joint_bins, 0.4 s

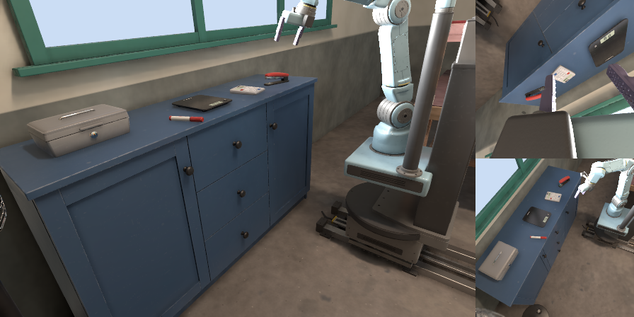R joints -49 8 8 70 -46 103 -131, 354 352 924, 34 11 -94, 40 88 25, 72. Torso joints 194. Base. Camera -208 1321 1001, 61 -66 -44, -76 -65 -8

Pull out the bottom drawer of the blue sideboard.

126 127 126 131 130 125 130 255 99 128 128 128
